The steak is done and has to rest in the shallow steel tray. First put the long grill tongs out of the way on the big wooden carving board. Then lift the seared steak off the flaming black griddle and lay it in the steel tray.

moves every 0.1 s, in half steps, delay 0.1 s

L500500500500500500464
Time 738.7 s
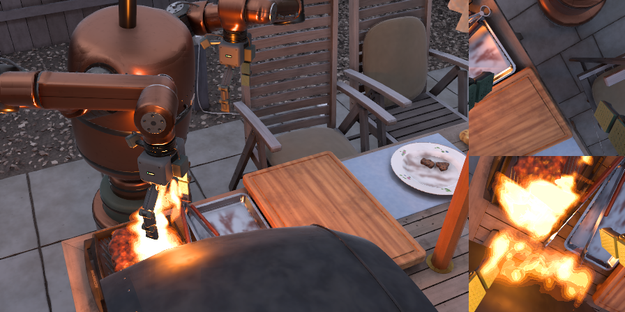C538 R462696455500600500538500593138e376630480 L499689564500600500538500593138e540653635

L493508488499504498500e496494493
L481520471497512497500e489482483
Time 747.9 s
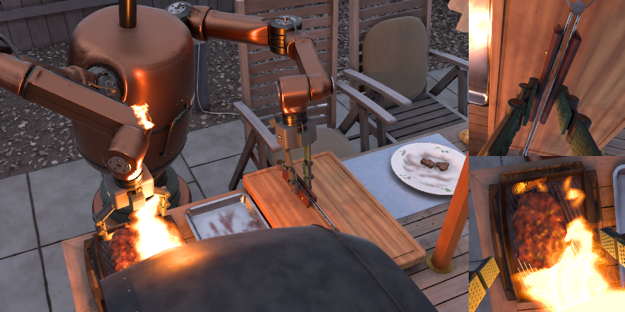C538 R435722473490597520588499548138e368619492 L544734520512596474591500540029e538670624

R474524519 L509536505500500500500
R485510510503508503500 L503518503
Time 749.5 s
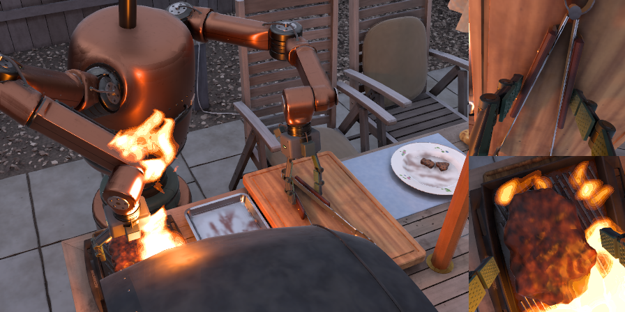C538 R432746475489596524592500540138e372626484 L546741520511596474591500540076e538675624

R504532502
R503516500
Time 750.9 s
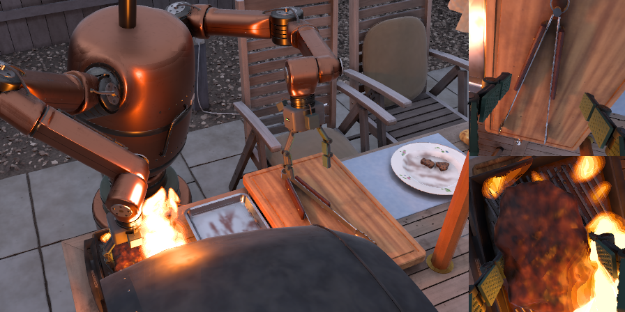C538 R432750475490597524592500540103e374629481 L548720526512596474591500540102e540665629

R501504502 L526436569
L521454553
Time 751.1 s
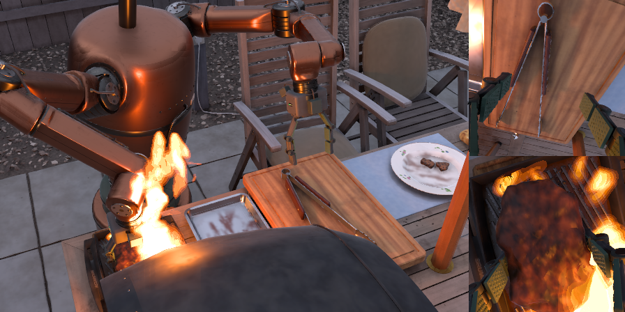C538 R432750475490597524592500540095e374629481 L550713533512596474591500540102e541662635

L513472531
R500504503
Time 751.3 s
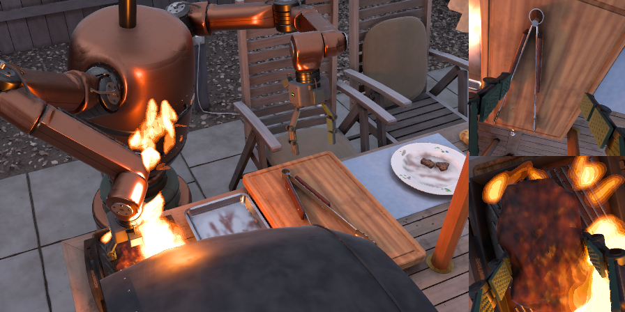C538 R432750475490597523592500540088e374629481 L552710537512596473592500540102e543660639

R500488503
R500466503 L501498502
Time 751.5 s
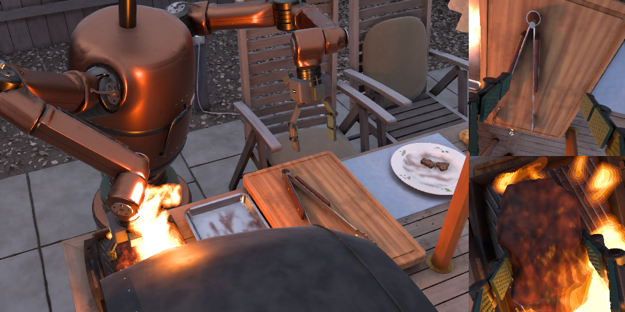C538 R432750475490597523592500540088e374629481 L552709538512596474592500540102e543659641

R504436505
R512410508
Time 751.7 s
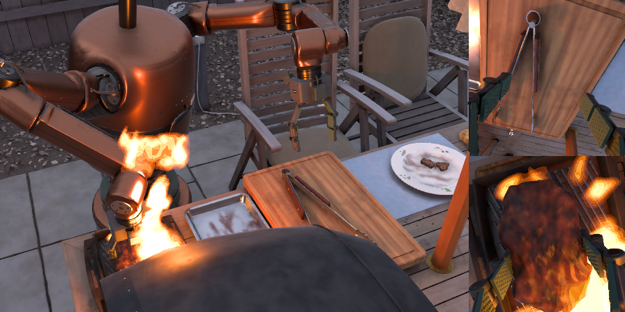C538 R432746475490597524592500540086e373627483 L553709538512596474591500540102e543659641

R522406510
R527418511
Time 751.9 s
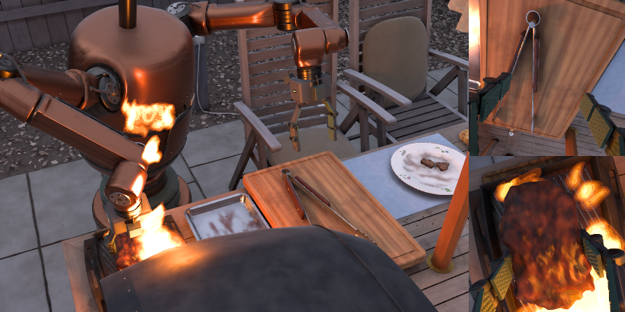C538 R433741476490597523592500539086e372625485 L553708538512596474591500540102e543659641

R522448508
hold
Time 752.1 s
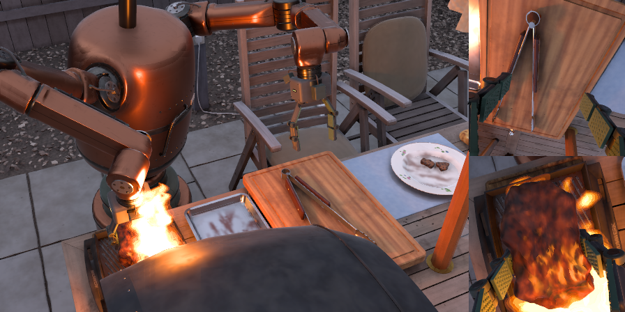C538 R435735477490597523592500540086e371623487 L553708538512596474591500540102e543659641

L498500501
R500494503
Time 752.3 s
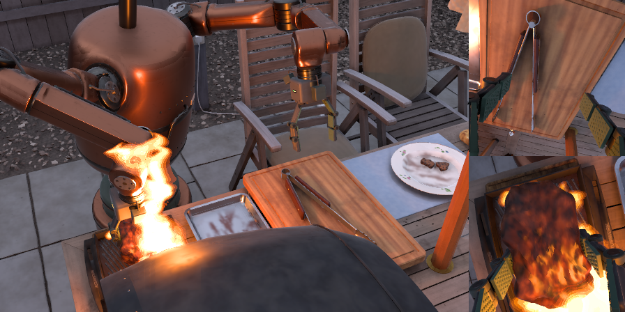C538 R436733477490597524592500539086e371623487 L553709538512596474591500540102e543659641

hold
hold
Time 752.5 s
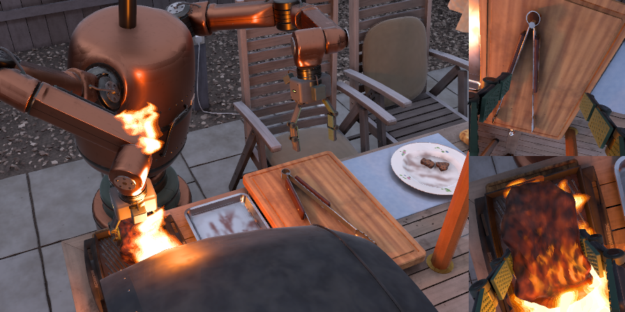C538 R436733477490597524592500540086e371623487 L553709538512596474592500540102e543659641

hold
R525496508
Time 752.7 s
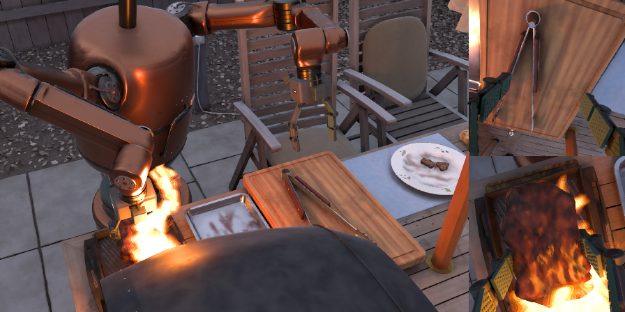C538 R436733477490597524592500539086e370623487 L553709538512596474591500540102e543659641

R552496516
R588496528
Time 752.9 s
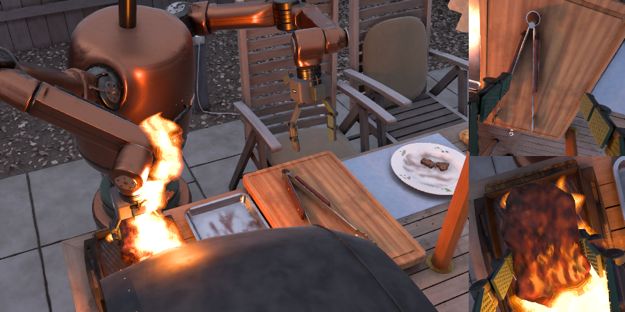C538 R438733477490597524592500539086e371624487 L553709538512596474591500540102e543659641

R613496536
R627494540
